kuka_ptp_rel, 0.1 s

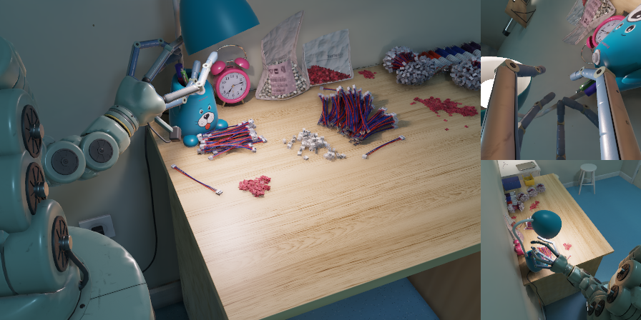R joints 13 24 -27 35 -88 30 132, 487 -337 203, 59 -76 27, 78 63 6, 39, tips 0 -60 192, 40 -13 192, 5 7 165, -5 7 165, -17 -6 191. Torso joints 26. Camera -365 -125 634, 72 -27 -63, -36 -93 0

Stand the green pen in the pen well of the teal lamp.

PTP_REL {A1 -1.89, A2 0.47, A3 1.03, A4 -0.07, A5 1.83, A6 0.35, A7 0.05}
GRIP(38.3)
